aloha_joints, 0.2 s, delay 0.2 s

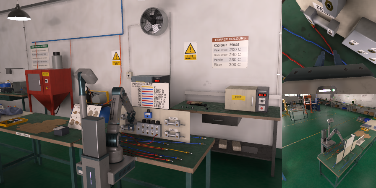R joints -18 23 -6 115 44 21 -64, 582 171 917, 39 31 -87, 62 -79 0, 28. Torso joints 455. Base. Camera -1316 -1062 1625, 85 50 -16, 50 -87 -3
[-0.320, 0.397, -0.107, 1.999, 0.775, 0.364, -1.113, 0.26, 0.455, 0.000, 0.000, 0.000]

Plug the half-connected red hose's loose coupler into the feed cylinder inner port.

[-0.323, 0.504, -0.050, 1.918, 0.830, 0.360, -1.218, 0.25, 0.455, 0.000, 0.000, 0.000]
